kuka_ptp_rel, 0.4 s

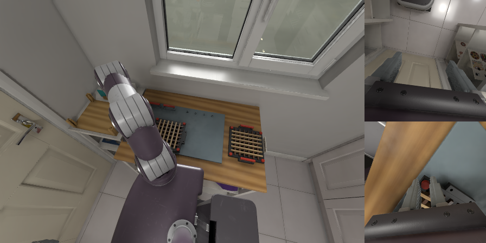R joints 48 33 44 111 0 -8 89, 225 -373 49, 0 0 -100, 69 -72 0, 22. L joints -5 10 37 105 0 28 5, 383 157 204, 0 0 -100, 0 100 0, 94. Torso joints 789. Base. Head -80 58. Camera -46 -70 851, 9 -52 -85, -98 -18 0

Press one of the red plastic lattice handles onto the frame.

R: PTP_REL {A1 10.28, A2 2.70, A3 -9.21, A4 -1.78, A5 -0.67, A6 8.28, A7 -0.04}
R: GRIP(22.3)
L: PTP_REL {A1 -0.04, A2 -0.72, A3 2.22, A4 -1.52, A5 -0.03, A6 0.03, A7 0.07}
SET_torso({t1 3.3})
